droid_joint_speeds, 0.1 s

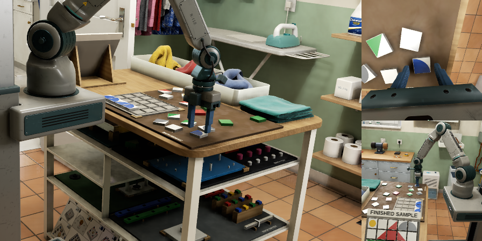R joints 60 39 17 114 -22 29 -29, 376 -336 40, 0 0 -100, 2 -100 0, 57. Torso joints 529. Base. Camera -800 -1265 523, 72 62 -30, 67 -74 8

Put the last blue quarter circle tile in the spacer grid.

[0.03, 0.01, 0.02, -0.02, 0.03, 0.04, -0.01, 0.48, 0.000, 0.000, 0.000, 0.00]
